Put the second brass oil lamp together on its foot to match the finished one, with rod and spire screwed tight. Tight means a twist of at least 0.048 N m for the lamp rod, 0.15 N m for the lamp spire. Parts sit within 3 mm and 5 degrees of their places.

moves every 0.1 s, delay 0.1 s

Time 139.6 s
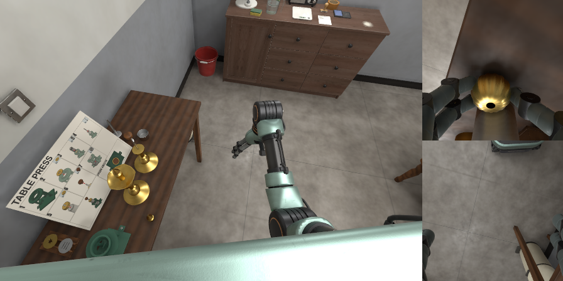C557 R544668348499600499401499490126t500425646i512574647m488574647e552625270 L366722205527596505481500598033t500526645i512475647m488476647e392598196

L498493499
L495487498
L495480497t500479492i500518495m500517495
L496476498t500476491i500520494m500519494
L497476498t500474489i500522493m500521493
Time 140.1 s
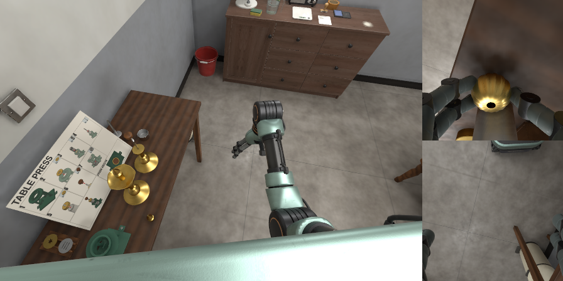C557 R544668348499600499401499490126t500425646i512574647m488574647e552625270 L364718205527596505481500598033t500526645i512475647m488476646e390594194

L498480499
L500488499m500520493
L501495500t500474489
hold
hold
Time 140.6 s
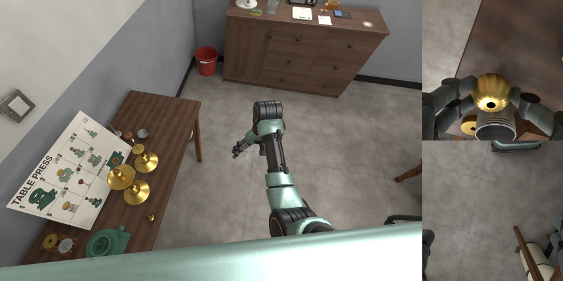C557 R544668348499600499401499490126t500425646i512574647m488574647e552625270 L363711205527596505481500598032t500526645i512476647m488477646e385585192

L493489504500502500500
L487481512500505500500
L491482526500513500500
L501488539500522500500
L507492545500527500500
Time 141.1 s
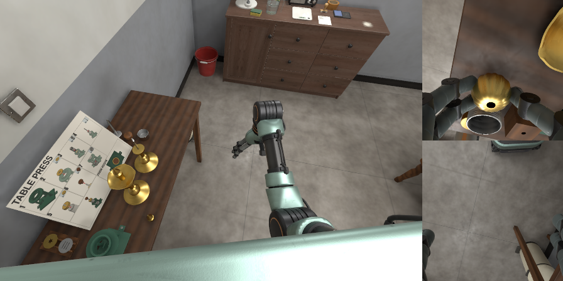C557 R544668348499600499401499490126t500425646i512574647m488574647e552625270 L360706212527596502493500600032t500526645i512476647m488477646e381580195

L508491545500530500500
L509490541501530500500
L509489539501530500500
L509489537500530500500
L510489536500529500500
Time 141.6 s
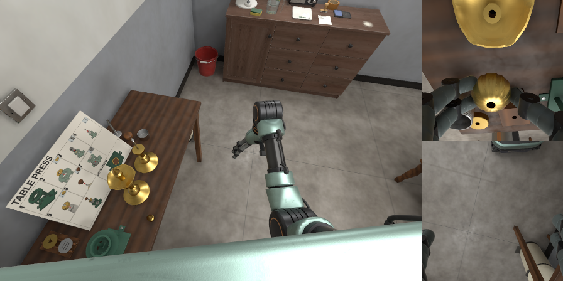C557 R544668348499600499401499490126t500425646i512574647m488574647e552625269 L363702233524596488545500589032t500525645i512475647m488477646e376580202

L512488536501530500500
L512487535501530500500
L512487534500529500500
L513487534500529500500
L513487533500529500500
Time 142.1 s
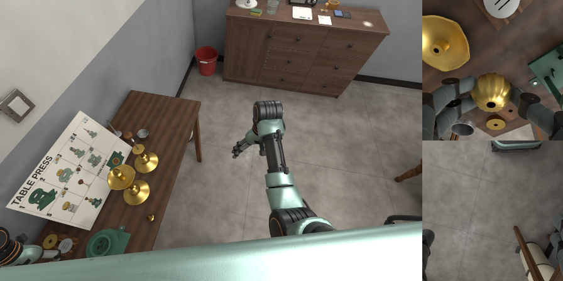C557 R544668348499600499401499490126t500425646i512574647m488574647e552625269 L368696251515596477584500554032t500525645i512475647m488477646e377586207

L512486533501530501500
L513485533501530500500
L514484533500529500500
L514483535500529500500
L514483535500530500500
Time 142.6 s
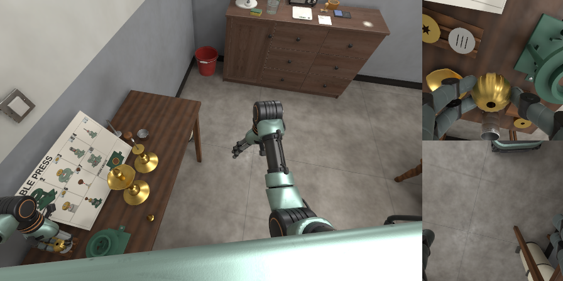C557 R544668348499600499401499490126t500425646i512574647m488574647e552625269 L374690269501596473600500503032t500525645i512475647m488477646e383597213

L514482535500530500500
L515481536500530500500
L516480537501529501500
L516480539501529500500
L517479540500530500500
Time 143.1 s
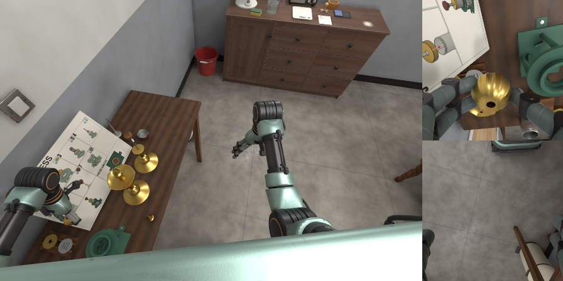C557 R544668347499600499401499490126t500425646i512574647m488574647e552625269 L380681288487596477587500452032t500525645i512475647m488477646e392610222

L519478541500530500500
L521478543500530500500
L521477544500529501500
L522477547500530501500
L523478547500529500500
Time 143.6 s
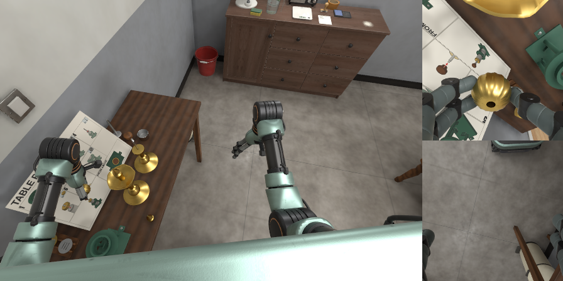C557 R544668347499600499401499490126t500425646i512574647m488574647e552625269 L389670311477596487551500414032t500525645i512475647m488477646e407621237

L525477549501528500500
L527475551501527500500
L528476551500525500500
L528478549500522500500
L530483549501520500500
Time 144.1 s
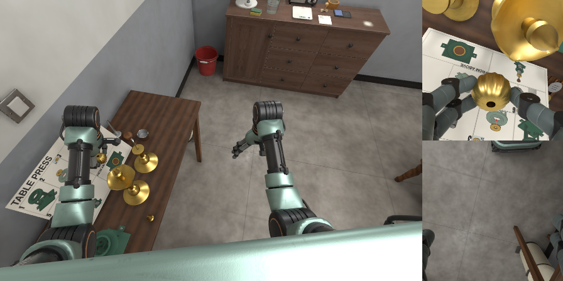C557 R544668347499600499401499490126t500425646i512574647m488574647e552625269 L401660337474597498506500400032t500525645i512475647m488477646e424623259

L531489548501519500500
L532496542501515500500i500523492
L530501534501512500500
L523505523501508500500
L515505514501505500500
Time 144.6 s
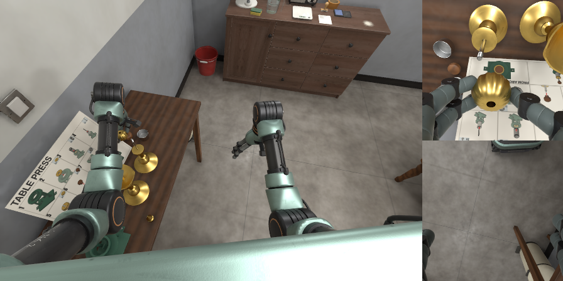C557 R544669347499600499401499490126t500425646i512574647m488574647e551625268 L416657360475597506478500402032t500525645i512475647m488477646e438616276

L508502506
L504500501
hold
L500499499
hold
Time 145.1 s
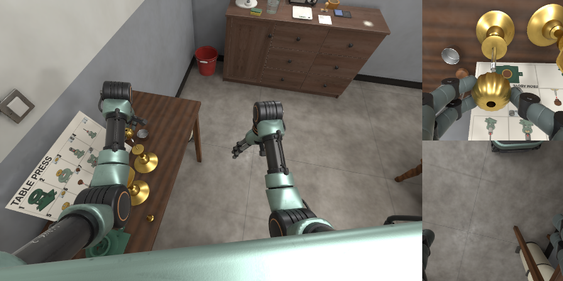C557 R544668347499600499401499490126t500425646i512574647m488574647e552625268 L419659363475596507476501403032t500525645i512475647m488477646e442615279

hold
hold
hold
L500497497
hold
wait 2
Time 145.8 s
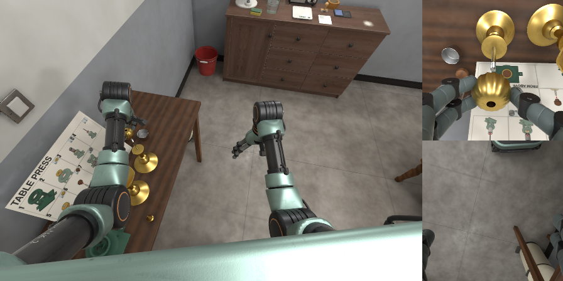C557 R544668347499600499401499490126t500425646i512574647m488574647e552625268 L419659363475596507476501403032t500525645i512475647m488477646e441615279

L500505499499500501500
L500511499
L501512499
L500508499
L500503499
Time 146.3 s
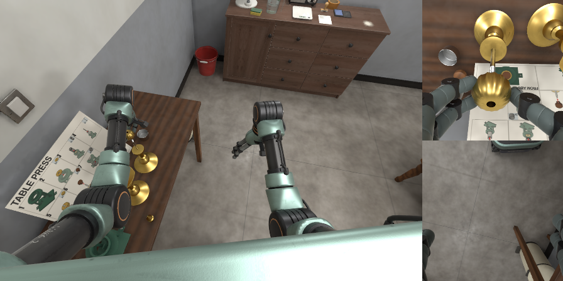C557 R544669347499600499401499490126t500425646i512574647m488574647e552625268 L419663363474596506476500403032t500525645i512475647m488477646e442615279

hold
hold
L501498498
L501500498
L501503498
L501504498
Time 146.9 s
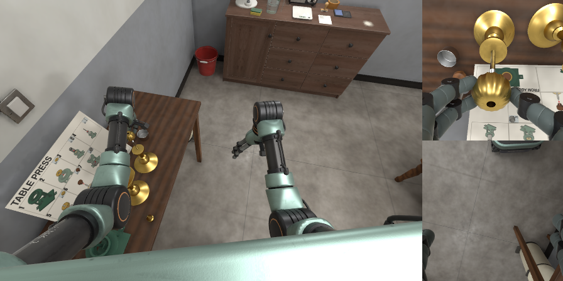C557 R544668347499600499401499490126t500425646i512574647m488574647e552625268 L419665363474596506476500403032t500525645i512475647m488477646e442615278

L501504498
L501503499
L500503499
hold
L500499498
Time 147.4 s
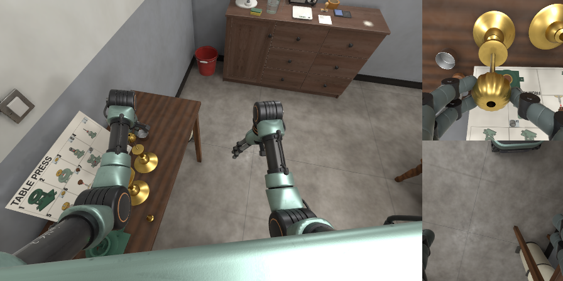C557 R544668347499600499401499490126t500425646i512574647m488574647e552625268 L419668363474596506476500403032t500525645i512475647m488477646e442615278

hold
hold
L501509499
L500521499
L501528499
L501528499
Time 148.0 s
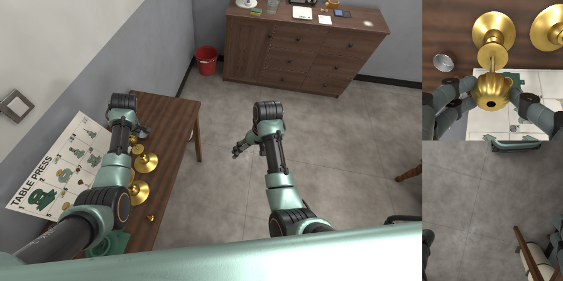C557 R544668347499600499401499490126t500425646i512574647m488574647e552625268 L419673363474596506476500403032t500525645i512475647m488477646e441615278

L501525499
L499521499
L499514499
L500509498
hold
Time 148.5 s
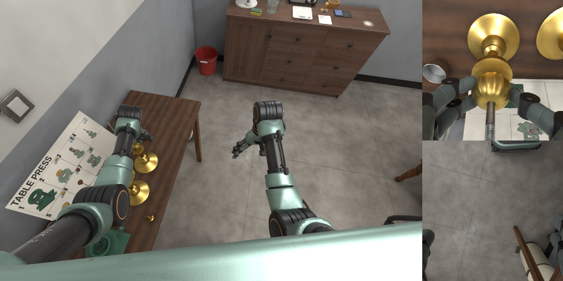C557 R544668347499600499401499490126t500425646i512574647m488574647e552625268 L419686363474596506476500403032t500525645i512475647m488477646e441614279

hold
hold
L500498499t500480493i500517495m500515495
Lt500493499i500506499m500505499
L500497499t500501500i500499500m500499500
L501496499t500502500i500498500m500498500
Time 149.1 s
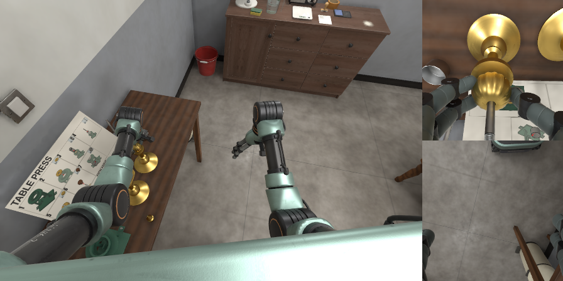C557 R544668347499600499401499490126t500425646i512574647m488574647e552625268 L418687363474596506476500403034t500526645i512475647m488477647e441614280

L503492498t500503500i500497500m500497500
L507488496t500503500i500496500m500496500
L518488492t500512500i500488500m500487500
L525486491t500503500i500497499m500495500
L517475494t500509500i500492499m500490500
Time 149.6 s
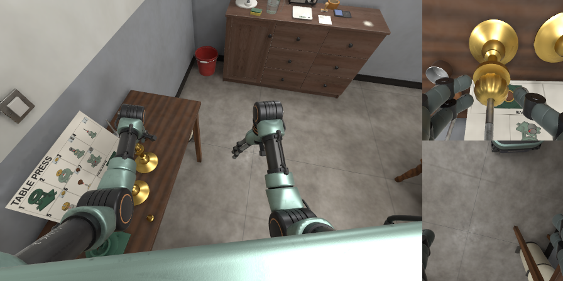C557 R544668347499600499401499490126t500425646i512574647m488574647e552625268 L424683361474596506476500403050t500534645i512467647m488468647e443616278

L498461499t500503500i500497499m500496500
L482452501t500504500i500495500m500495500
L471450500t500501500i500499500m500499500
L465454493499499500500
L464460485
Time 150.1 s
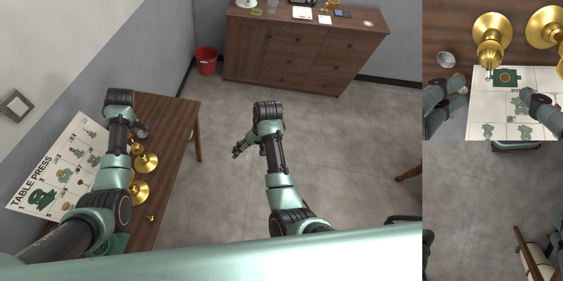C557 R544669347499600499401499490126t500425646i512574647m488574647e551625268 L418661361474596507476500403059t500539645i512462647m488463647e442616277

L463473471500498499500t500496500i500503500m500503500
L463487458500498499500t500497500
L467502449499498499500t500494499i500504499m500505499
L472511447499497498500t500499500i500502500m500502500
L476518448499497498500t500496500i500503500m500503500
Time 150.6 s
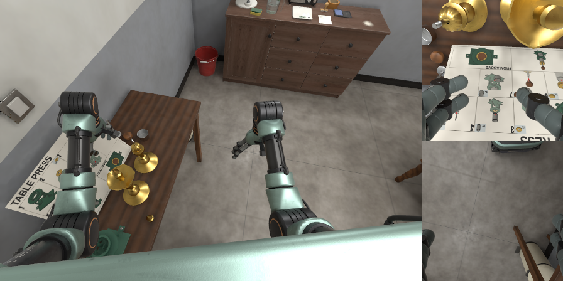C557 R544668347499600499401499490126t500425646i512574647m488574647e552625268 L400654343475597506479500402051t500534645i512465646m488466646e425620265

L479521450500497498500t500501500i500500501m500500501
L481523450500497498500t500497500i500502500m500503500
L482525448500496498500t500499500i500501500m500501500
L482526447499496498500t500500501
L482526448499496498500t500500501m500501500
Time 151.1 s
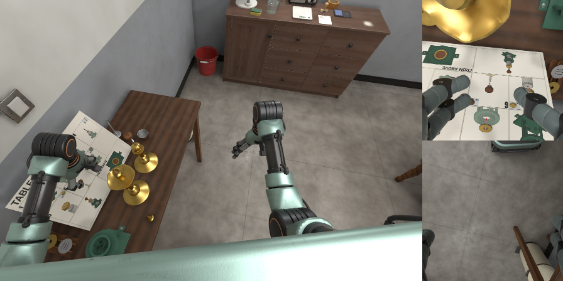C557 R544668347499600499401499490126t500425646i512574647m488574647e552625269 L389666316478598504485501401048t500532645i512467647m488468647e405620237

L482528449500496498500i500501500
L484528451500496497500t500499500i500501500
L483529452500496497500i500502500
L482530452500496497500t500499499i500501500
L479531450500496497500i500502500m500501500
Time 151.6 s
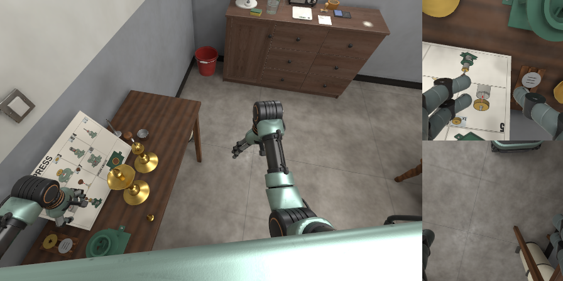C557 R544668348499600499401499490126t500425646i512574647m488574647e552625269 L380681291482598502492501400046t500532646i512468647m488469647e388604214

L478528450500495497500t500499500
L477526451500495497500
L476525451501495497500
L474523452501495497500
L471521452500495497500
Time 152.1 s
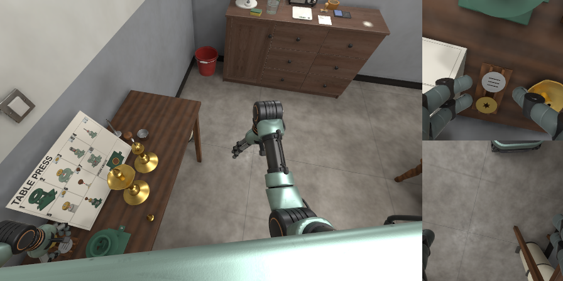C557 R544668348499600499401499490126t500425646i512574647m488574647e552625269 L368696266487599501501501400044t500531646i512470647m488470647e379587204

L467517453500495497500
L465514454501496497500
L465510460501496498500
L469507468500497499500
L476505476500498499500
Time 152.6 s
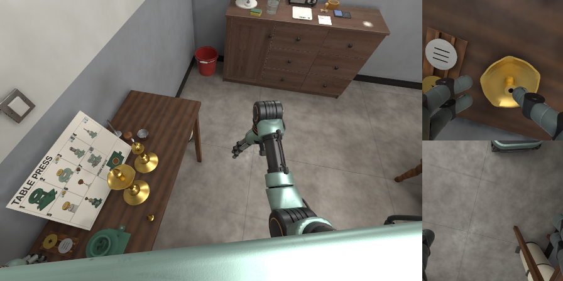C557 R544668348499600499401499490126t500425646i512574647m488574647e552625269 L351704244492600501509502400044t500531646i512470647m488470647e376580201

L485503482
L493501490500499500500
hold
hold
hold
hold
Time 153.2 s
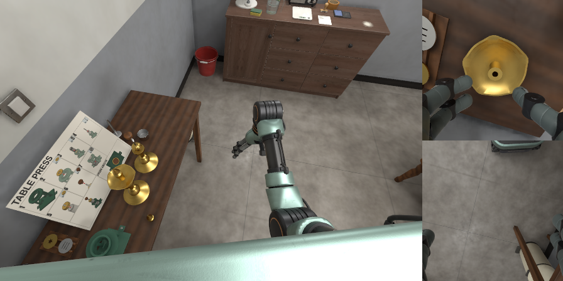C557 R544668348499600499401499490126t500425646i512574647m488574647e552625269 L345706238493600501510502401044t500531646i512470647m488470647e377580201

hold
L502499500
hold
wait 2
L501512498t500498500i500502500m500502500
L502524496t500493498i500505499m500505499
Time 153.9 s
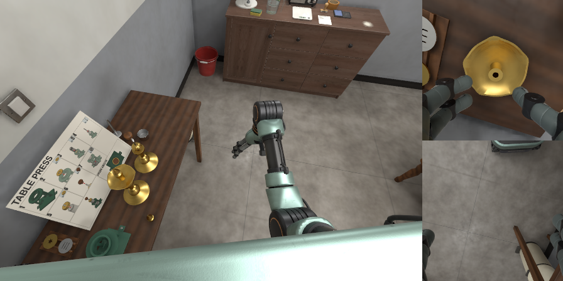C557 R544668348499600499401499490126t500425646i512574647m488574647e552625269 L345706238493600501510502401044t500531646i512470647m488470647e377581201

L504530495t500497500i500502500m500502500
L504526496t500491498i500507499m500508499
L504521497t500501500i500501500m500501500
L503514497500500500500t500502500
L502506497t500504501
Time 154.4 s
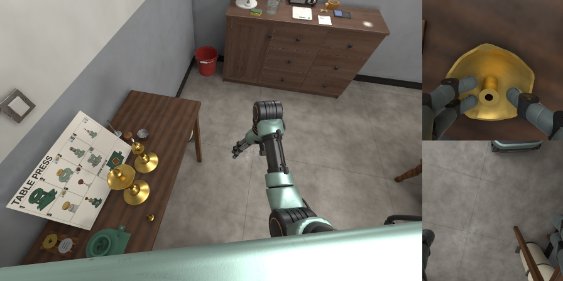C557 R544668348499600499401499490126t500425646i512574647m488574647e552625270 L347720236493600501510502401032t500525644i512475646m488476646e387597202

hold
L501499499
Lt500497500i500503500m500504500
Lt500496500i500504500
L500498499t500496500m500504500
Lt500496500i500504500m500504500
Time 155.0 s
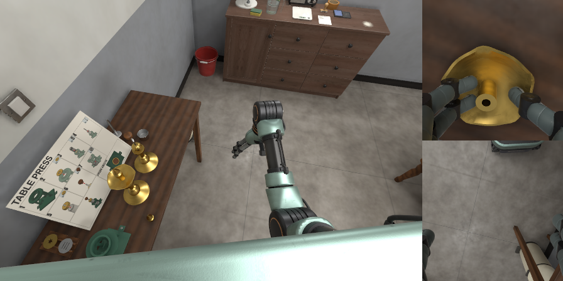C557 R544668348499600499401499490126t500425646i512574647m488574647e552625270 L347721236494600501510502401032t500525645i512476646m488477646e388599202

Lt500496500i500504500m500504500
Lt500496500m500505500
Lt500496500i500504500m500499500
Lt500496501i500504501m500499500
Lt500496501
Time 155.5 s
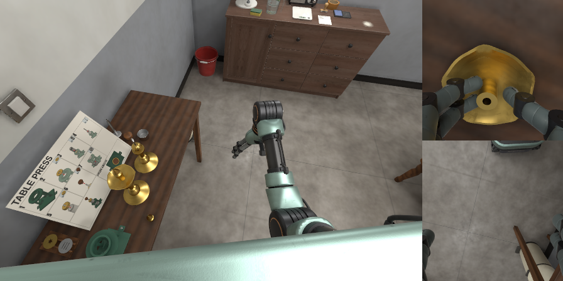C557 R544668348499600499401499490126t500425646i512574647m488574647e552625269 L347721236494600501510502401022t500519645i512481646m488479647e388598202

Lt500495500i500504500
Lt500494500i500506500
Lt500494500
Lt500495500i500500499
Lt500495498i500505498m500505499
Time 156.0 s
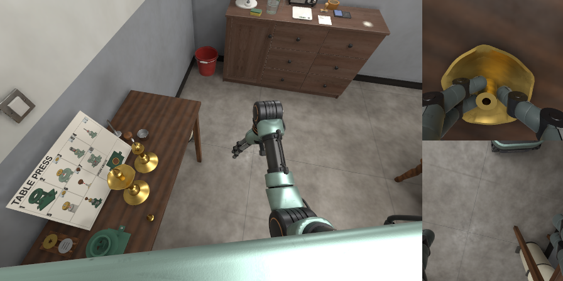C557 R544668348499600499401499490126t500425646i512574647m488574647e552625269 L347721236494600501510502401014t500513646i512486647m488478647e388598202

Lt500486493i500513495m500513496
Lt500482490i500517493m500516494
Lm500515495
Lm500515495
L502497499t500483491i500515494
L502492499
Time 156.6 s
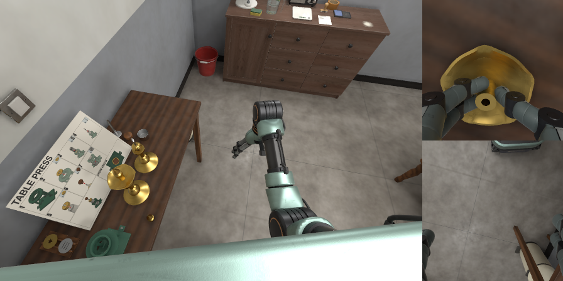C557 R544668348499600499401499490126t500425646i512574647m488574647e552625269 L347721236494600501510502401009t500510645i512488646m488480646e388599202

L501486500
L501479500t500482490m500517494
L501475500
L501476499t500479489i500515494m500519493
L501481499t500478487i500514494m500522491
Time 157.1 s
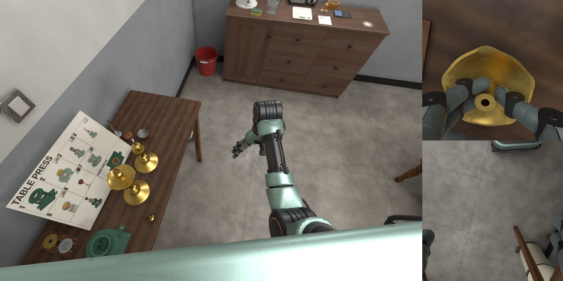C557 R544668348499600499401499490126t500425646i512574647m488574647e552625269 L347714236494600501511502401007t500509644i512492645m488479647e384591199

L502489499t500480489i500509495m500525490
Li500509496m500527490
Lm500527489
hold
L503497501
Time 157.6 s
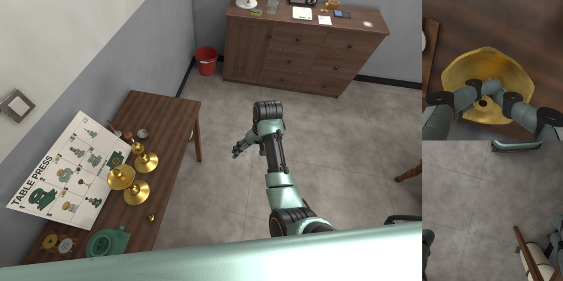C557 R544668348499600499401499490126t500425646i512574647m488574647e552625269 L347709236494600501510502401001t500507644i512501642m488478647e380584199

L512491510496500499500
L523483520491500499500
L532474532487501499500
L536468538486501500500
L536465542488501500500
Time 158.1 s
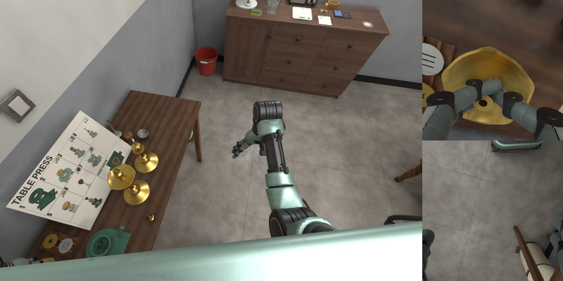C557 R544668348499600499401499490126t500425646i512574647m488574647e552625270 L357702245495599488510488401001t500507644i512501642m488478647e378583202

L535466542490500501500
L533467541494501501500
L533465543497501502500
L528464541500501503500
L524463544503501503500
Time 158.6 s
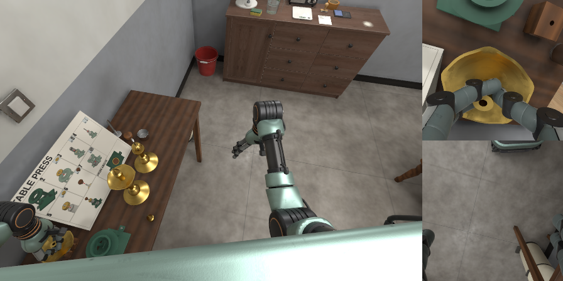C557 R544668348499600499401499490126t500425646i512574647m488574647e552625269 L373685267492597476509476403001t500507644i512501642m488478647e378589209

L520465546506502503500
L519468549509502502500
L517469553511502502500
L516472555512502502500
L515477553511502501500t500481490m500528488
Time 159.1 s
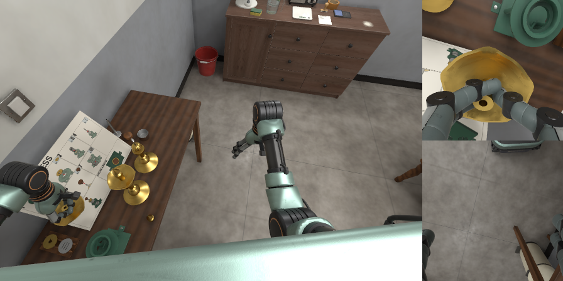C557 R544668348499600499401499490126t500425646i512574647m488574647e552625269 L382669293487599489507490401000t500507644i512501642m488478647e382599218

L515479555511502500500
L515482554509501500500
L516482556508501500500
L520482557505501500500
L523482558503501500500
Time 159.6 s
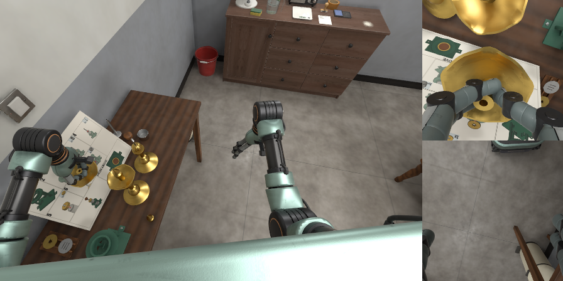C557 R544668347499600499401499490126t500425646i512574647m488574647e552625269 L389660322488599505504506400000t500507644i512501642m488478647e397615237

L527484559501501500500
L530488557500501500500
L535494552499501500500
L539501543500501500500
L541507532502501501500
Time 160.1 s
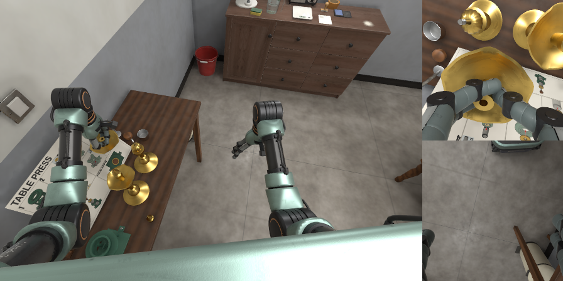C557 R544669347499600499401499490126t500425646i512574647m488574647e552625268 L404655351489599505503505400000t500507644i512501642m488478647e420617268

L539511520
L530510510503501501500
L519507505503501501500
L510504501
L504500500
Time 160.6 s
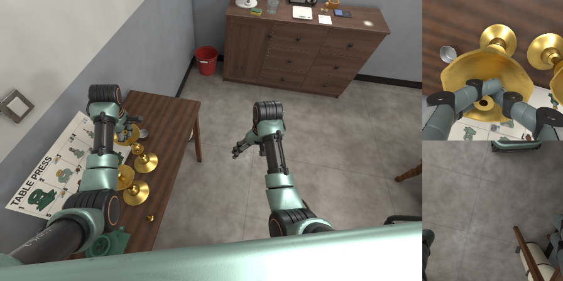C557 R544668347499600499401499490126t500425646i512574647m488574647e551625268 L419661361487599508501508400000t500507644i512501642m488478647e435616276

Lt500481490m500529487
L501498499
hold
hold
hold
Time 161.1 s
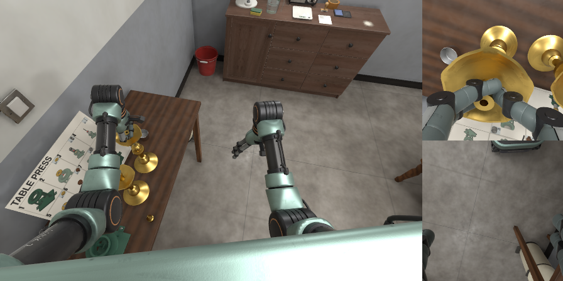C557 R544668347499600499401499490126t500425646i512574647m488574647e552625268 L420661361487599509501509400000t500507644i512501642m488478647e437616276

hold
hold
L499497498
hold
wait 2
L501499499t500477487m500524491
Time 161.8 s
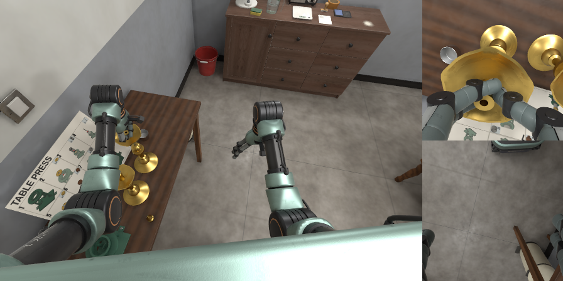C557 R544668347499600499401499490126t500425646i512574647m488574647e552625268 L420661361487599509501509400000t500507644i512501642m488478647e436616276

L501501499
L501503498
L501504498
L501504498t500478487i500508495m500526490
L501503498
